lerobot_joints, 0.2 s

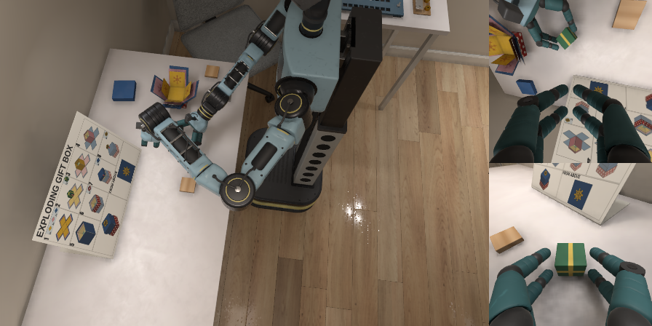R joints 22 0 -66 82 -4 -36 120, 454 197 836, 57 62 -53, 74 -68 0, 55, tips 18 -36 131, 19 35 131, -19 35 131, -19 -35 131. L joints 73 68 -69 109 83 -76 -44, 515 269 1022, 30 -19 -94, -7 97 -22, 6, tips 19 11 131, 19 -11 131, -19 -12 131, -19 11 131. Torso joints 737. Base. Camera 165 760 2118, 3 -37 -93, -99 -13 2
{"right_j1.pos": 22.4, "right_j2.pos": 0.4, "right_j3.pos": -65.9, "right_j4.pos": 81.6, "right_j5.pos": -4.3, "right_j6.pos": -36.4, "right_j7.pos": 119.6, "right_grip.pos": 49, "right_thumb_x.pos": 18.3, "right_thumb_y.pos": -35.8, "right_thumb_z.pos": 131.1, "right_index_x.pos": 18.6, "right_index_y.pos": 35.2, "right_index_z.pos": 130.8, "right_middle_x.pos": -18.6, "right_middle_y.pos": 34.9, "right_middle_z.pos": 131.0, "right_ring_x.pos": -18.6, "right_ring_y.pos": -35.4, "right_ring_z.pos": 130.9, "left_j1.pos": 72.8, "left_j2.pos": 67.8, "left_j3.pos": -69.3, "left_j4.pos": 108.8, "left_j5.pos": 82.6, "left_j6.pos": -76.0, "left_j7.pos": -44.3, "left_grip.pos": 5, "left_thumb_x.pos": 18.8, "left_thumb_y.pos": 11.1, "left_thumb_z.pos": 131.0, "left_index_x.pos": 18.6, "left_index_y.pos": -10.9, "left_index_z.pos": 131.2, "left_middle_x.pos": -18.6, "left_middle_y.pos": -11.5, "left_middle_z.pos": 130.9, "left_ring_x.pos": -18.6, "left_ring_y.pos": 11.2, "left_ring_z.pos": 131.0, "t1.pos": 736.6, "forward.pos": 0.0, "left.pos": 0.0, "turn_left.pos": 0.0}

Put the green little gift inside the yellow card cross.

{"right_j1.pos": 23.0, "right_j2.pos": -1.4, "right_j3.pos": -65.8, "right_j4.pos": 78.2, "right_j5.pos": -4.6, "right_j6.pos": -34.9, "right_j7.pos": 119.6, "right_grip.pos": 50, "right_thumb_x.pos": 18.3, "right_thumb_y.pos": -36.2, "right_thumb_z.pos": 131.1, "right_index_x.pos": 18.6, "right_index_y.pos": 36.5, "right_index_z.pos": 131.0, "right_middle_x.pos": -18.6, "right_middle_y.pos": 35.8, "right_middle_z.pos": 131.1, "right_ring_x.pos": -18.6, "right_ring_y.pos": -36.3, "right_ring_z.pos": 130.9, "left_j1.pos": 72.8, "left_j2.pos": 67.8, "left_j3.pos": -69.2, "left_j4.pos": 108.8, "left_j5.pos": 82.6, "left_j6.pos": -76.0, "left_j7.pos": -44.3, "left_grip.pos": 5, "left_thumb_x.pos": 18.8, "left_thumb_y.pos": 11.3, "left_thumb_z.pos": 131.0, "left_index_x.pos": 18.6, "left_index_y.pos": -10.5, "left_index_z.pos": 131.3, "left_middle_x.pos": -18.6, "left_middle_y.pos": -10.9, "left_middle_z.pos": 131.3, "left_ring_x.pos": -18.6, "left_ring_y.pos": 11.0, "left_ring_z.pos": 131.3, "t1.pos": 736.6, "forward.pos": 0.0, "left.pos": 0.0, "turn_left.pos": 0.0}
